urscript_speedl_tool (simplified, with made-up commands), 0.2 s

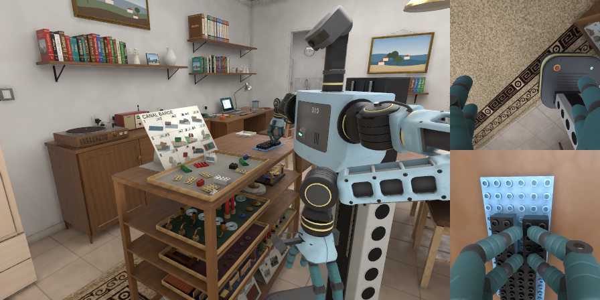R 307 370 1544, -11 99 10, 75 14 -65, 4, tips 18 -10 131, 19 10 131, -19 10 131, -19 -10 131. L 175 422 436, 0 100 0, -20 0 98, 112, tips 19 66 131, 19 -66 131, -19 -66 131, -19 66 131. Base. Camera 421, 0 27 96, 100 2 0

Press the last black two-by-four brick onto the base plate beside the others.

right: speedl(in_tool([0.000, 0.028, -0.003, 0.00, 0.00, 0.00]), a=5)
right: rq_move(245)
right: set_thumb([0.000, 0.000, 0.000])
right: set_index([0.000, 0.000, 0.000])
right: set_middle([0.000, 0.000, 0.000])
right: set_ring([0.000, 0.000, 0.000])
left: speedl(in_tool([0.000, 0.000, 0.000, 0.00, 0.00, 0.00]), a=5)
left: rq_move(0)
left: set_thumb([0.000, 0.000, 0.000])
left: set_index([0.000, 0.000, 0.000])
left: set_middle([0.000, 0.000, 0.000])
left: set_ring([0.000, 0.000, 0.000])
set_base([0.000, 0.000, 0.00])
